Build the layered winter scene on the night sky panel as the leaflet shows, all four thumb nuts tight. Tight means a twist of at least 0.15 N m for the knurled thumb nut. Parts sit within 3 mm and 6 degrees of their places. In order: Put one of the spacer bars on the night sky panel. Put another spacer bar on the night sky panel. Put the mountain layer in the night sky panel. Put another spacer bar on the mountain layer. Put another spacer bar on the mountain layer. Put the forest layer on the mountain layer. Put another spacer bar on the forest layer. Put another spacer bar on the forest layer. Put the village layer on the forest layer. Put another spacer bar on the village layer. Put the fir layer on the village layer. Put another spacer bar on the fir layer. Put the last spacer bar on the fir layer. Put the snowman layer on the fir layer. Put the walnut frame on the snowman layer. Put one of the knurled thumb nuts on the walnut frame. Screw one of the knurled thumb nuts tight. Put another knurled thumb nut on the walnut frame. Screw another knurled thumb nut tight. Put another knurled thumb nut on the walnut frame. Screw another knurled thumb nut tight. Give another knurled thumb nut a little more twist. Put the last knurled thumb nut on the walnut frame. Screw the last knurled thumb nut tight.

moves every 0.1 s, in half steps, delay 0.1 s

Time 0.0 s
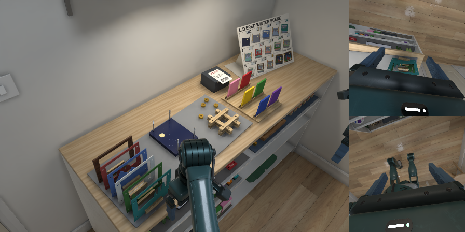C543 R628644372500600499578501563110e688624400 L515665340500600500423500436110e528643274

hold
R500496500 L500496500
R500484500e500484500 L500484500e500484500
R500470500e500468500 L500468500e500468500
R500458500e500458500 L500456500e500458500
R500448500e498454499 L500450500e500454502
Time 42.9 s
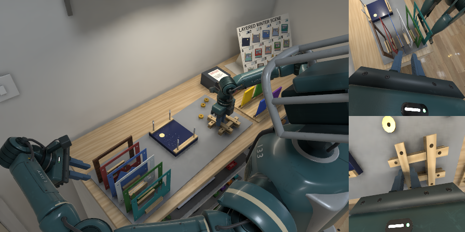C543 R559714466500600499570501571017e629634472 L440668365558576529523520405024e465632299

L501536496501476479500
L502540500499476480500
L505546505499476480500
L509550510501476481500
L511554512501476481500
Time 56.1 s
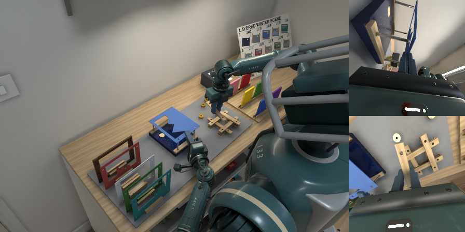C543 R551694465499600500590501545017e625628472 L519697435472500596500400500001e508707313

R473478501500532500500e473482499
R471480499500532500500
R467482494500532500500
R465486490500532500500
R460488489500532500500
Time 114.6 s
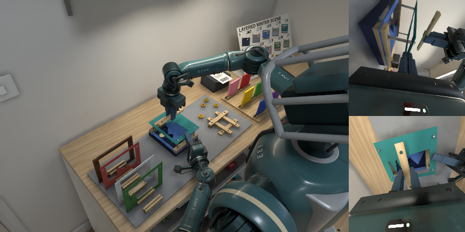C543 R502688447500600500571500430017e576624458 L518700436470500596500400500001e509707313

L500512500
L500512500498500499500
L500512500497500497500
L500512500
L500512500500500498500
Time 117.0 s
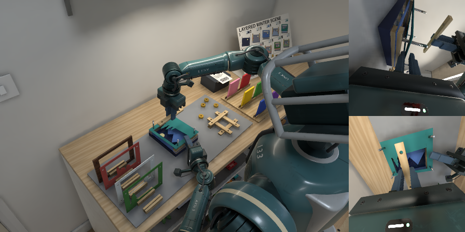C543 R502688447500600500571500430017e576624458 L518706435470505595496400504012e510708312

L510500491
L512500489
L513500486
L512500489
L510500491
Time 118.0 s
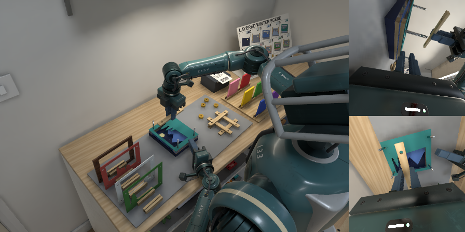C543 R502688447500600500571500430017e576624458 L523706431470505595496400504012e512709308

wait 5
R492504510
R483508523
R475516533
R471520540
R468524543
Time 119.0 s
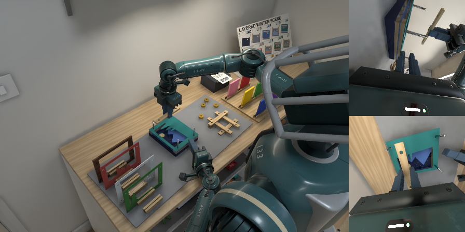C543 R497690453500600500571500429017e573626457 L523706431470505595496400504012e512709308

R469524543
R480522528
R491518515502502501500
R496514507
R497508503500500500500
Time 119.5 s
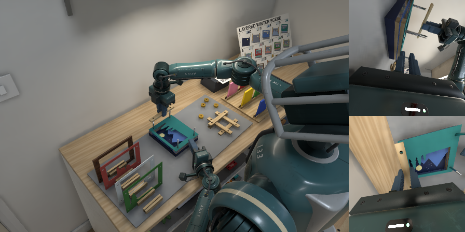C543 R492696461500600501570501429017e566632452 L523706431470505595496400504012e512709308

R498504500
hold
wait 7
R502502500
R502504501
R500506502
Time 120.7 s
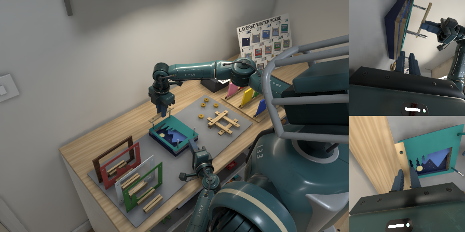C543 R492697461500600501571501429017e566633452 L523706431470505595496400504012e512709308

R500510500
R500512498
R500510500
R500510500
R500512500
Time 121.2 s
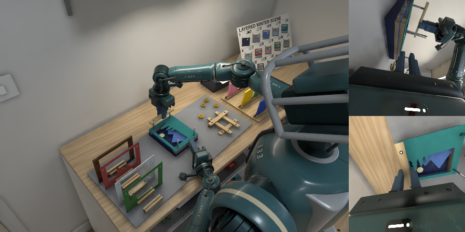C543 R492700461500600500571500429017e566634452 L523706431470505595496400504012e512709308

R500512500
R499510502
R498510500
R500512500
R500514500
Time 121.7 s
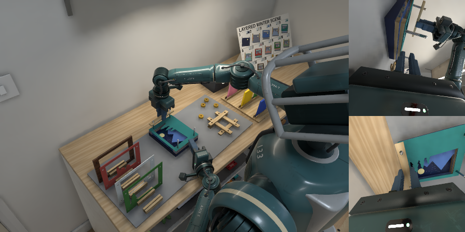C543 R492703461500600501570501429017e565636451 L523706431470505595496400504012e512709308

R500514500498502500500
R500500500500500500500
hold
R500494500500500500500
hold
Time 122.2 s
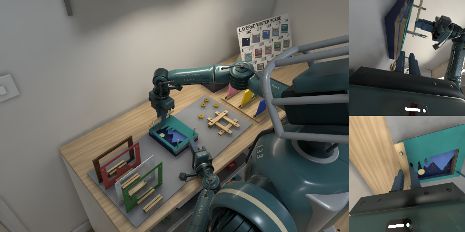C543 R492703461500600501570501429017e565636451 L523706431470505595496400504012e512709308

hold
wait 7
R500500500497500503500
R500500500495500505500
R502500500494502508500
R501500498494502508500
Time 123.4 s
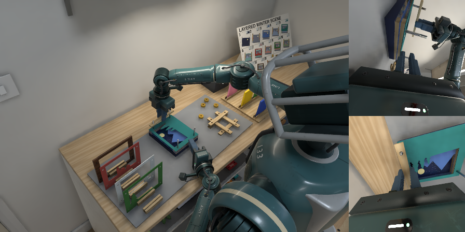C543 R492703461498600499570500429017e566636452 L523706431471505595496400504012e512709308

R500502498493500506500
R500502498493500506500
R500506500495500503500
R502510500
R500512500
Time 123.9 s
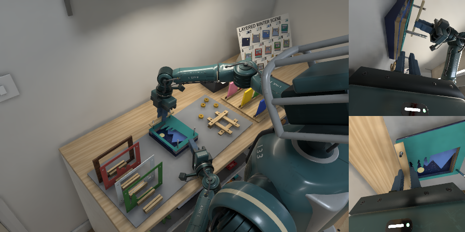C543 R492704461492599493570500428017e569637455 L523706431471505595496400504012e512709308

R500512500
R500512500
R500512500
R500510500
R500510500
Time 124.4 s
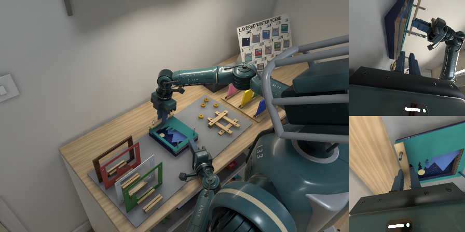C543 R492707461492599493570500429017e569639454 L523706431470505595496400504012e512709308

R500510500
hold
hold
hold
hold
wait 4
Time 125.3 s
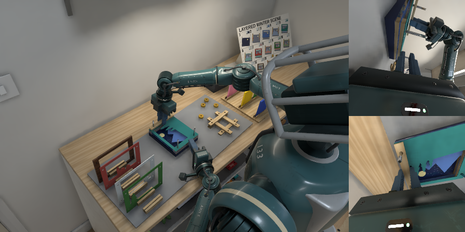C543 R492709461492599493570500429017e569640454 L523706431470505595496400504012e512709308

R500500500500500500517
hold
hold
hold
hold
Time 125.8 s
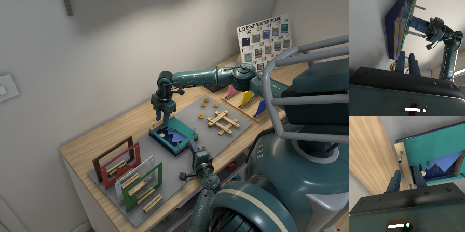C543 R492709461492599493570500429034e569640454 L523706431471505595496400504012e512709308

hold
R500484500
R502464500
R502444500
R504434501
R524440504
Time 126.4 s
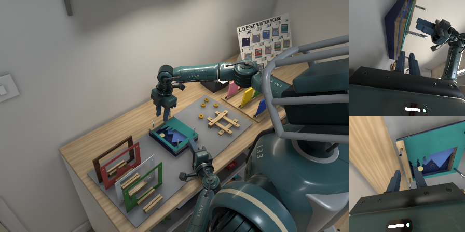C543 R492700461492599493570500429034e570636455 L523706431471505595496400504012e512709308

R546456509502500500500
R566480516501500498500
R577498518501500498500
R581506519501500498500
R583506518501500498500
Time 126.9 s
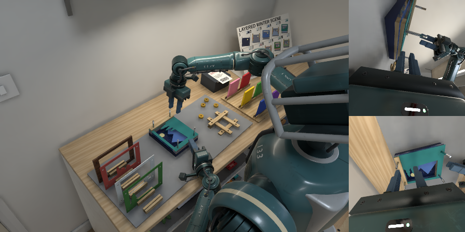C543 R508693464493600495570501429034e584630464 L523706431471505595496400504012e512709308

R583506518503498495500
R581508519
R581508519501500496500e572492515
R581506519501500498500
R581506517503500497500
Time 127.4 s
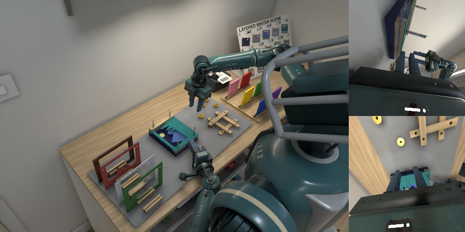C543 R531694470496600497570501429034e605628471 L523706431471505595496400504012e512709308

R583508518503500495500
R581508519
R579512517501498498500
R570530515503498497500
R554552511
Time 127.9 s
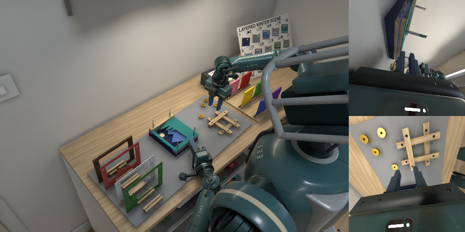C543 R553697475498600500571501430034e626629472 L523706431471505595496400504012e512709309

R531566507
R511568503e494516501
R504554501
R500534500
R500520500
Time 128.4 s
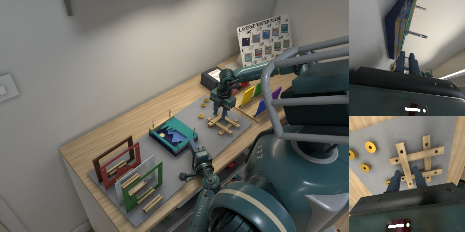C543 R559713476499600500571501430034e631634472 L523706431470505595496400504012e512709309

R500512500
hold
R500502500
R500500500500500500466
hold
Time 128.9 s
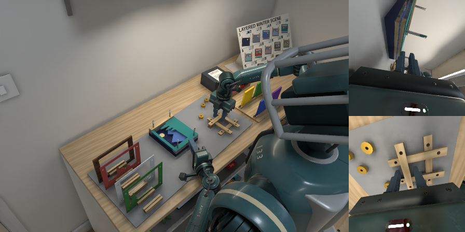C543 R559716476499600500571501430034e630635472 L523706431470505595496400504012e512709309

hold
hold
hold
hold
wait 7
L498482500
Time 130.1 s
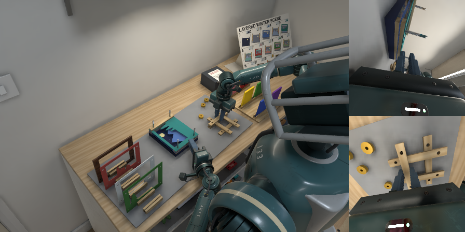C543 R559716476499600500571501430017e630635472 L523706431470505595496400504012e512709309

L497462503500500500512
L495444505
L494428508
L492418508500502502500
L492416510500504506500e460472539
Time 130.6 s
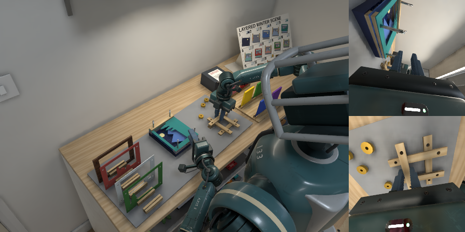C543 R559716476499600500571501430017e630635472 L522691432471505595496400504024e508707313

L494414510497506513500e449462542
L496416509497512519500
L496422509496514526500
L494428508497516528500
L484440502496516526500
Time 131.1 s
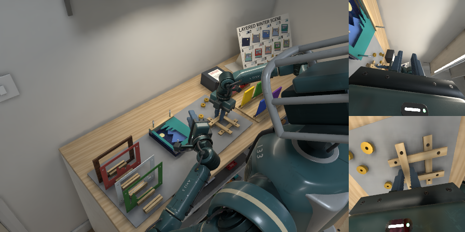C543 R559716476499600500571501430017e630635472 L520669435479503598514401506024e494697323

L471450493496516526500
L458460480499518527500
L447470468499518527500
L436478460498518525500
L433486455499518521500
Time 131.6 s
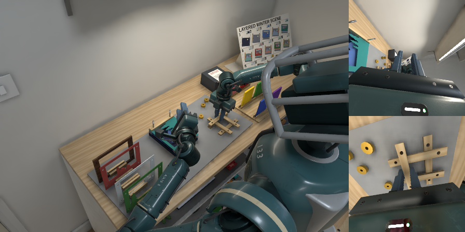C543 R559716476499600500571501430017e630635472 L509657429495503600540408505024e476678315

L428494452499516521500
L428498452499516521500
L430502452499514519500
L430502452500514516500
L432502449500514516500
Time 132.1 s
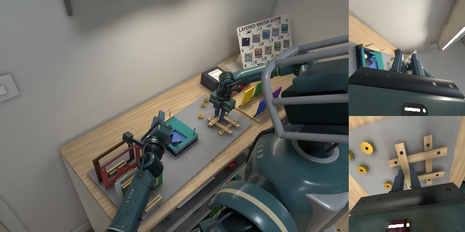C543 R559716476499600500571501430017e630635472 L490656416509505600557418499024e470657290

L430502450499514519500
L432504451499514519500
L432504451498516517500
L434506453498516517500
L431506453499514519500
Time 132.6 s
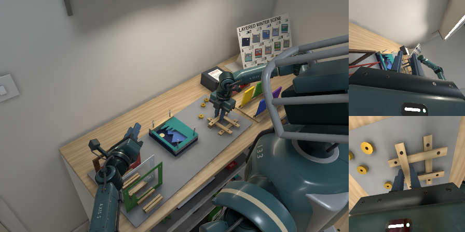C543 R559716476499600500571501430017e630635472 L471657402522508597569428491024e472641276

L431508453499516521500
L433508453500518523500
L437512454500520523500
L444514458500520523500
L454516466500520525500
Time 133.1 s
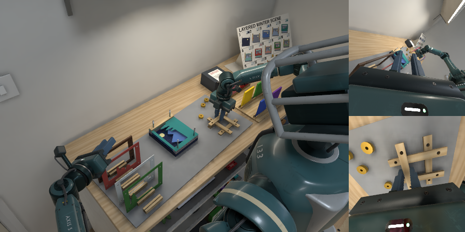C543 R559716476499600500571501430017e630635472 L452660388535515593580444479024e473639274

L464518472500522525500
L470520479500522523500
L475522482501520522500
L484524485502520524500
L489524490500520525500
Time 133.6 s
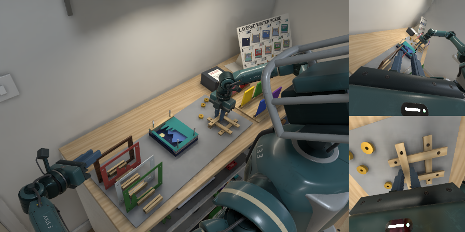C543 R559716476499600500571501430017e630635472 L443665381548524584585463462024e469640282

L492526494500520525500
L492526494500522525500
L494526493500522523500
L494526493501520522500
L494528493502520524500
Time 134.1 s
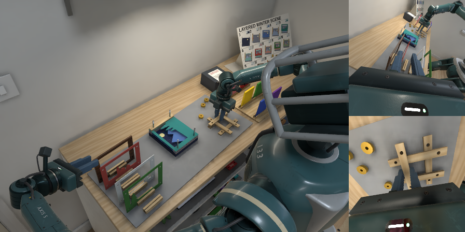C543 R559716476499600500571501430017e630635472 L441672379558536573581483444024e467641291

L494532493500520525500
L494548493500520523500e492502533
L493564496500518518500
L495572497501510512500
L500576498500504506500
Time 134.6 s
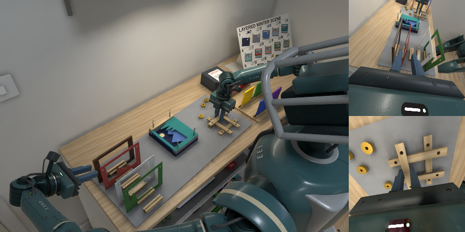C543 R559716476499600500571501430017e630635472 L439685378562547563572499430024e465643299

L500564498
L500544500
L500522502
L500508500
hold
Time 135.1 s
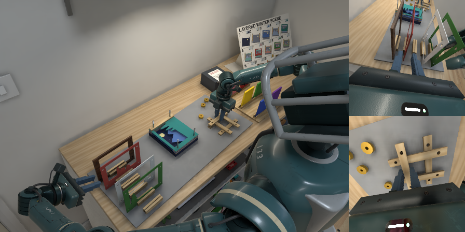C543 R559716476499600500571501430017e630635472 L439698377561548562571500430024e465650303

hold
hold
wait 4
R500486500
R498468500
R495452495
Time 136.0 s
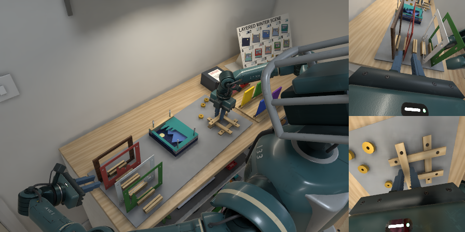C543 R559713476499600500571501430017e630635472 L439698377561549562571500430024e465650303

R489442488
R478440479
R467444469
R461452458
R458460455500502498500
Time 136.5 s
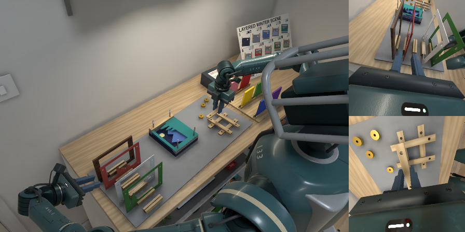C543 R553698470499600500571501430017e629630472 L439698377561549562571500430024e465650303

R453468452
R450476449e446480499
R448488447e442482498
R448498447
R448504447
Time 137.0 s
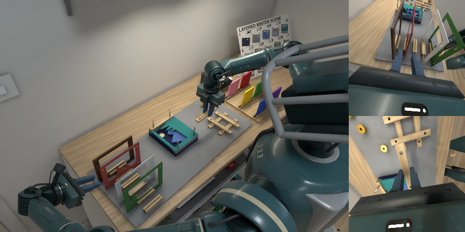C543 R540691456500600500571500429017e614625472 L439698377561549562571500430024e465649303

R447504445
R447502445
R448504447
R450506449
R453508454e445498479
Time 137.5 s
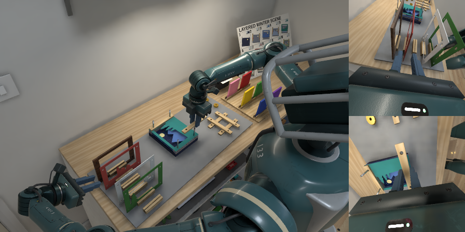C543 R525693441500600500571500429017e596625468 L439698377561549562571500430024e465649303

R467512467
R483514484
R492512494
R495508495
R497504497
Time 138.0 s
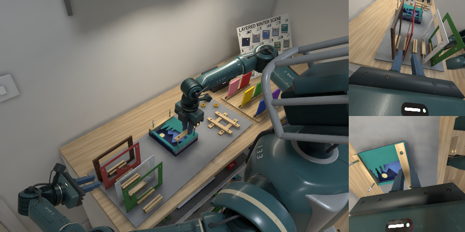C543 R519696435500600500570500429017e587626465 L439698377561549562571500430024e465650303

L500500500
hold
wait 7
R500502502
R499504502
R498506500
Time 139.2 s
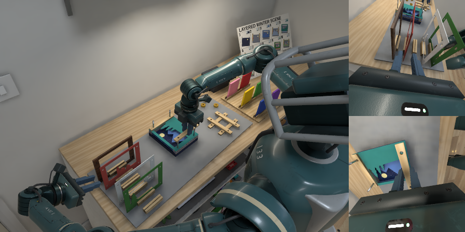C543 R519696435499600500571500429017e586626465 L439698377561549562571500430024e465650303

R500510500
R500512500
R500510500
R500510500
R500510500
